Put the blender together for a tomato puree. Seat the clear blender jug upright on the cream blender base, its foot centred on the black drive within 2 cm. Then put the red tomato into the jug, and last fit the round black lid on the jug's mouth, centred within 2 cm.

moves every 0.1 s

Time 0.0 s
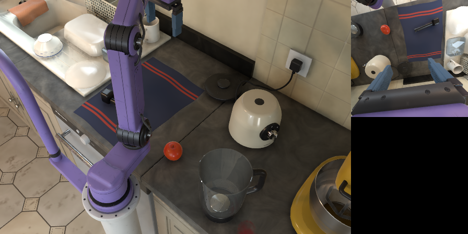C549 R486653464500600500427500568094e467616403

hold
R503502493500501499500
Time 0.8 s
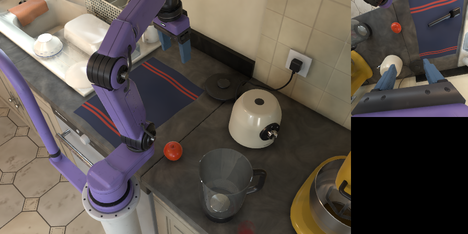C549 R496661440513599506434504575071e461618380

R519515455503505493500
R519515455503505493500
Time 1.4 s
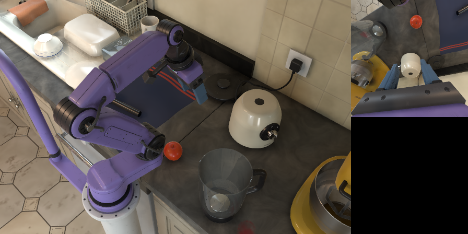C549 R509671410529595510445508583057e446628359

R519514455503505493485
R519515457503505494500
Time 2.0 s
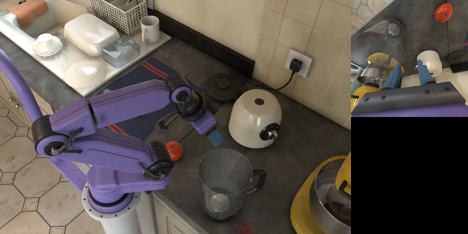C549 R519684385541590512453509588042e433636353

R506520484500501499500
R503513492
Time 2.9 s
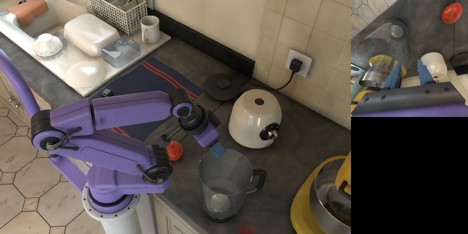C549 R520689382541590512453510588042e432636357

Re494501524
Re495501525
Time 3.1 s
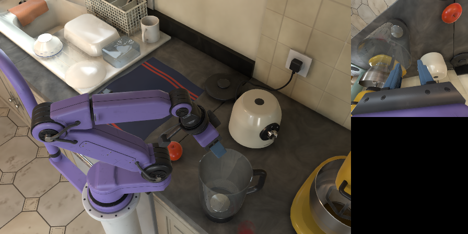C549 R520689382541590512453510588042e430637362

Re496500525
Re498500525
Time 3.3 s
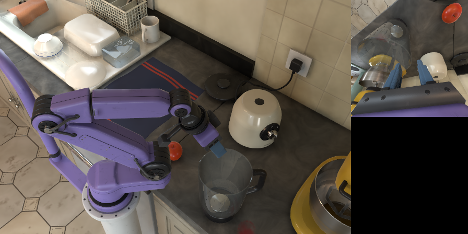C549 R520689382541590512453510588042e429637368

Re499499525
Re500499526
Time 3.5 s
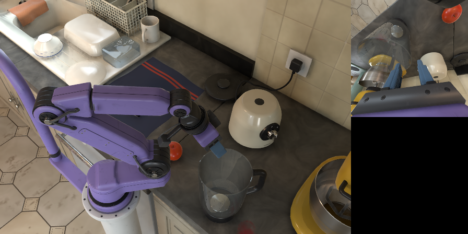C549 R520689382541590512453510588042e429637373

Re501499526
Re502498525
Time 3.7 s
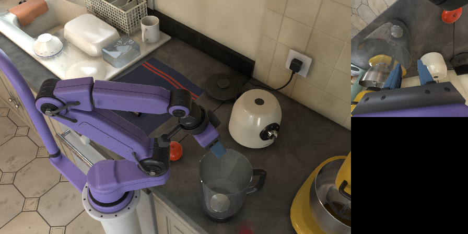C549 R520689382541590512453510588042e429636379

Re503498524
Re504497524
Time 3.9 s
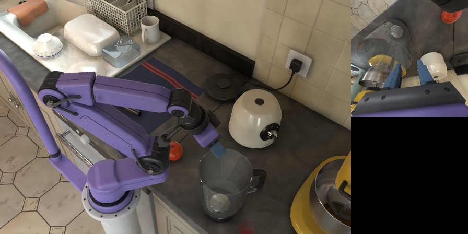C549 R520689382541590512453510588042e430636384

Re505497524
Re505496523
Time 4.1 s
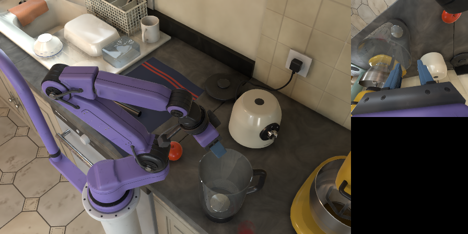C549 R520689382541590512453510588042e431635390

Re506496522
Re507495522
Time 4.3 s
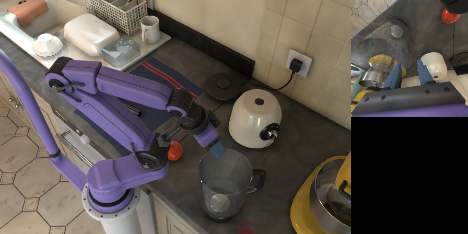C549 R520689382541590512453510588042e432634394

Re508495521
R500500500e508494519
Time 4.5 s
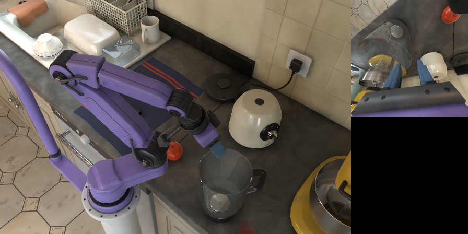C549 R520689382541590512453510588042e434633399

Re508494518
Re508493517
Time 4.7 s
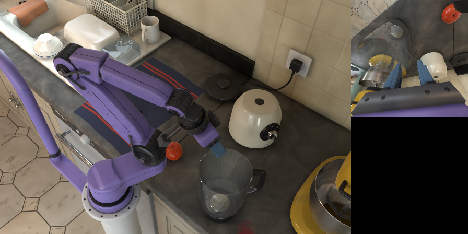C549 R520689382541590512453509588042e436632403

Re508493515
Re508492514
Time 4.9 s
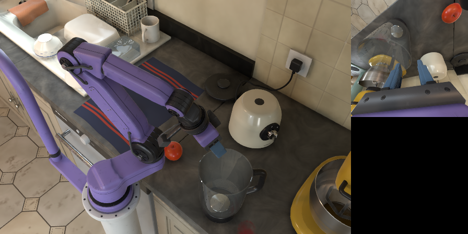C549 R520689382541590512453509588042e437630407

Re508492512
Re507492510
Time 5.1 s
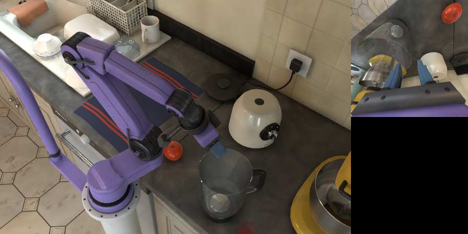C549 R520689382541590512453510588042e439629409

Re507491509
Re506491507
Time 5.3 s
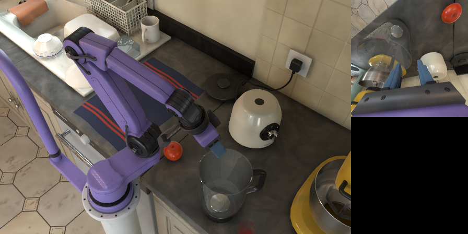C549 R520689382541590512453509588042e441627411

Re505491505
hold
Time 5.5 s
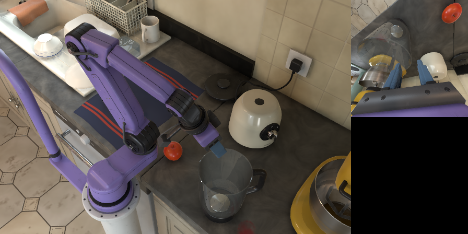C549 R520689382541590512453509588042e442625412

Re503492502
hold
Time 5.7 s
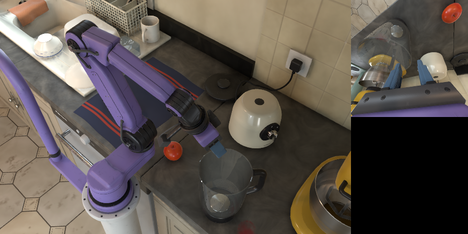C549 R520689382541590512453509588042e443623413

R500500500e502491499
Re501491498
